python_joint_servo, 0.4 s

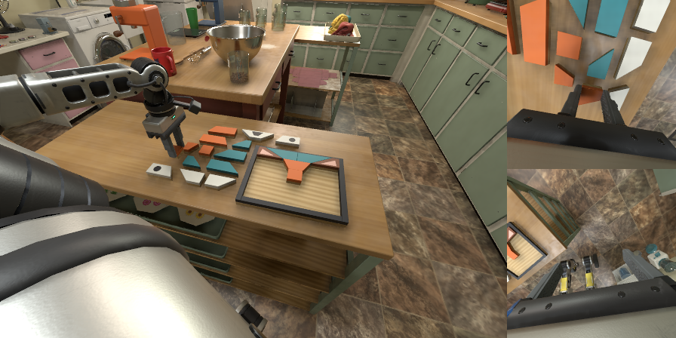R joints 109 40 -79 79 -79 115 -137, 479 -236 314, 0 0 -100, 0 -100 0, 110. L joints 113 99 -120 103 -95 84 -60, 313 512 55, 0 -1 -100, -91 -42 0, 36. Torso joints 322. Base. Head 39 46. Camera 102 51 436, 54 44 -72, 63 -78 0
right.servo_j([1.898, 0.699, -1.374, 1.382, -1.382, 2.012, -2.391])
right.gripper.move(0.110)
left.servo_j([1.978, 1.729, -2.090, 1.798, -1.651, 1.471, -1.050])
left.gripper.move(0.036)
torso.move(0.322)
base.move(0.000, 0.000, 0.000)
head.move(0.679, 0.801)

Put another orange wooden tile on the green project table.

left.servo_j([1.921, 1.713, -2.144, 1.774, -1.664, 1.358, -1.056])
left.gripper.move(0.027)
head.move(0.676, 0.800)
